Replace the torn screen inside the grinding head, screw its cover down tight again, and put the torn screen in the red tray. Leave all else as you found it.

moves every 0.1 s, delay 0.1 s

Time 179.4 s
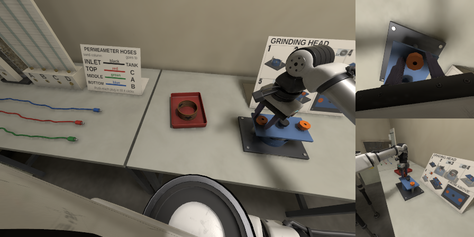C551 R576596331500600500445500584046e595553244

R500500500500451500500
R500500500500462500460e502508500
R500500500500478500460
R500500500500492500460
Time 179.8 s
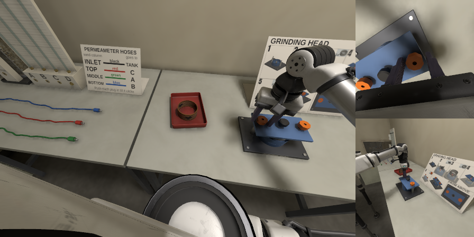C551 R575596331500600500405500532046e595554244

hold
R500500500500500500460
R500500500500500500467
hold
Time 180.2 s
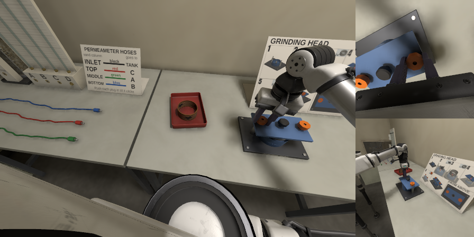C551 R576596331500600500405500531032e595554244

hold
R500500501500514500500
R499500501500530500500e498490498
R500500501500545500500
R500500501500554500500e495481498
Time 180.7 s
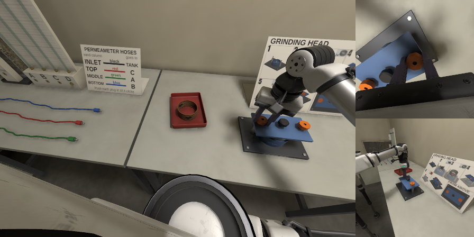C551 R576596331500600500413500550032e595553244

R500500501500558500500
R500500501500559500500e494480497
R500501501500559500500e493478497
R501501500500559500500
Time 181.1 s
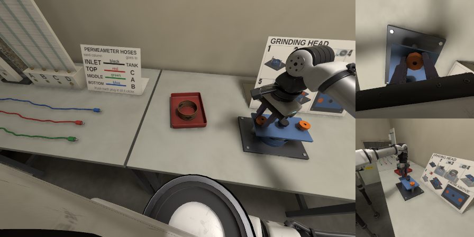C551 R576596331500600500476500597032e593545243

R501501500500559500500e498495499
R501501500500559500500
R501501500500559500500e501503500
R501501499500559500500
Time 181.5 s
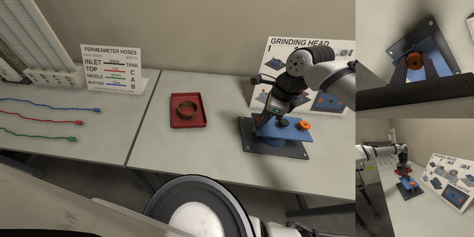C551 R576596331500600500558500581032e591541242

R501501499500559500500e501503500
R500501499500559500500
R500501499500559500500e500500500
R500501499500559500500e501503500
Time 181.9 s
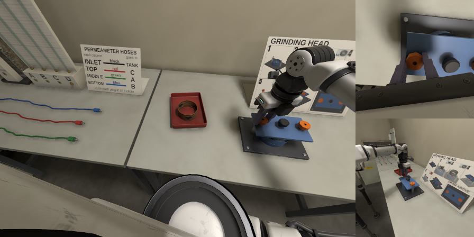C551 R575596331500600501600500509032e591541242

R500501499500559500500e501504500
R500501499500559500500e501503500
R500501499500559500500
R499501499500558500500e501502499
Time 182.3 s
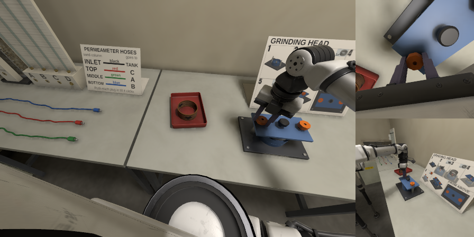C551 R575596331501600500572500431032e591541242

R499501499500558500500
R499501499500559500500e501503499
R499501500500559500500
R499501500500557500500e500500499
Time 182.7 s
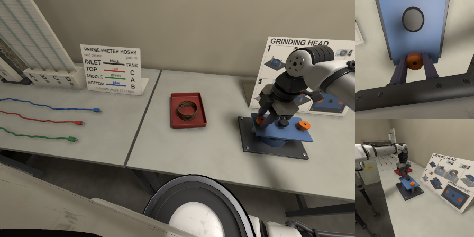C551 R575596331501600500495500400032e591541242

R499501500501549500500e501504499
R499501500501539500514
R500501500500522500500
R500501500500508500500
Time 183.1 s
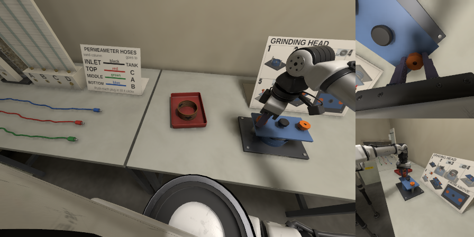C551 R575596331500600500431500428032e591541242

R500501501
R500500500501497500500
R500500500501485500500
R500500500500471500500
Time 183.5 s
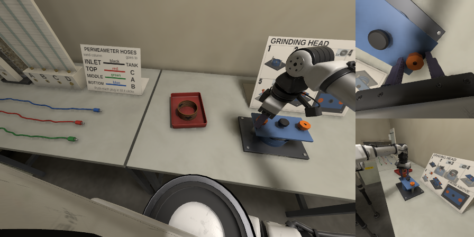C551 R575597331500600500427500432046e591541242

R500500501500457500500e505514504
R500500501500447500500
R500499500500442500500e506519503
R500500500500441500500
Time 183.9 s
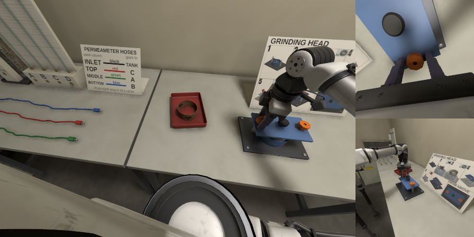C551 R575597331500600500476500403046e593547243

R500500500500441500500e504516504
R500500500500441499500
R499500500500441499500e500499500
R499500500500441500500e499496500
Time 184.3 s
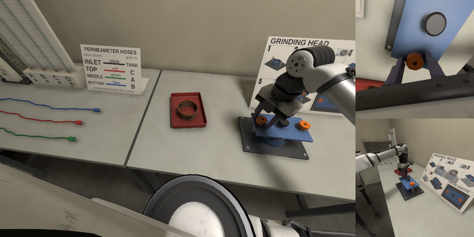C551 R575596331500600501558500418046e595554244

R500500500500442500500e499496500
R500501501500442500500e499496501
R500500500500441500500
R500500499500441500500e500501500
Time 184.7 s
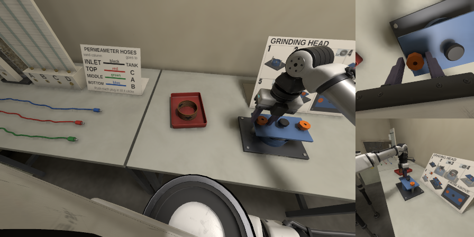C551 R575597331500600501599500489046e594552244

R500500500500441500500e499496500
R500499500500441499500
R500500500500441500500e500500500
R501501500500441500500e499496499
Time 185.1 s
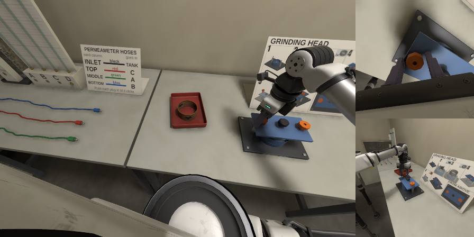C551 R576596331500600500573500569046e595554244

R500500500500441500500
R499500500500441500500e500500500
R500500500500441500500e499496499
R500499499500442500500e500499499
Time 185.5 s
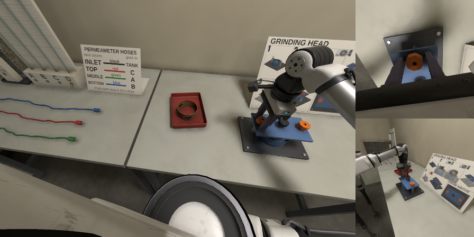C551 R576596331500600500485500599046e594553244

R500500500500441500500e499496500
R500501500500443500500e500500499
R500500499500451500500
R500500500500462500460e503512501
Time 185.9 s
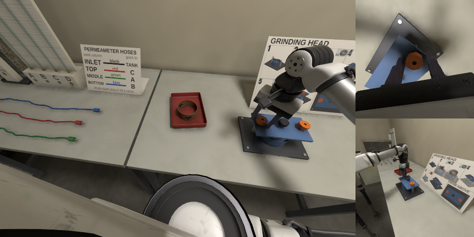C551 R576596331500600499422500563046e595553244

R501500501501478500460
R500500500500492500460
hold
R500500500500500500465
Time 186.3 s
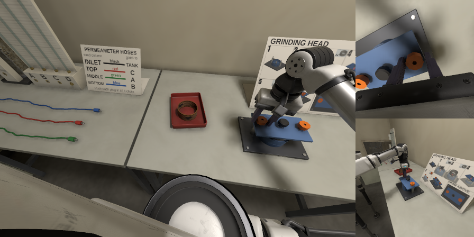C551 R576597332500600500405500531035e595556245

hold
hold
hold
R500500500500514500500e499495498
R500501500500530500500
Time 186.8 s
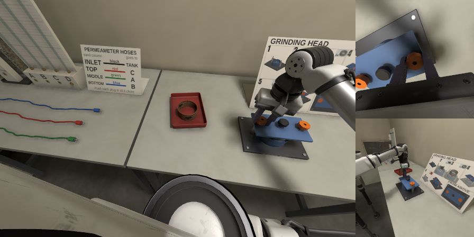C551 R576597332500600500405500533032e595556245

R500501500500545500500e497487497
R500501501500554500500e496483497
R500500501500558500500
R500500500500558500500e495482496
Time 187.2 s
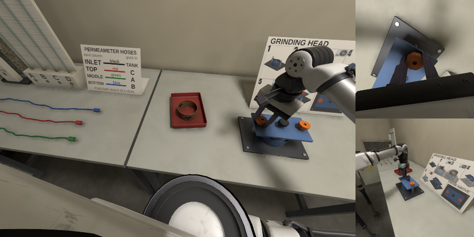C551 R576597331500600499447500585032e594551244

R500501500500559500500e494480496
R500501500500559500500e493479497
R500501500500559500500
R500501500500559500500e499497499
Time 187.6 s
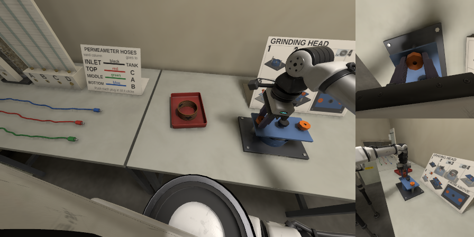C551 R576596331499600500529500596032e592543243

R500501500500559500500
R500501500500559500500e500500500
R500501500500559500500
R500501500500559500500e500501500
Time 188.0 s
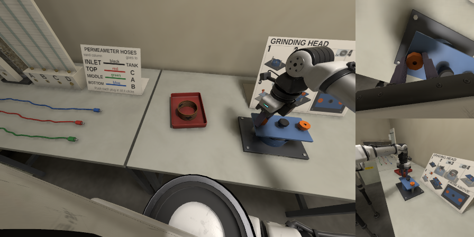C551 R576597331499600500592500540032e591541242

R500501500500559500500e501502500
R500501500500559500500e502505501
R500501500500559500500e501502501
R500501500500559500500e499499500
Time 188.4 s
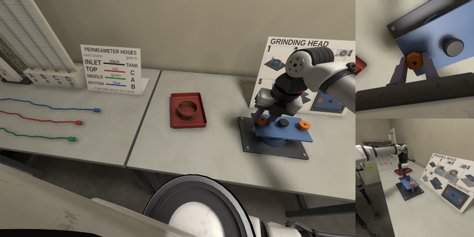C551 R575597331500600501590500457032e591541242

R500501499500558500500e500501500
R499501499500558500500
R500501499500559500500e501503501
R500500500500559500500
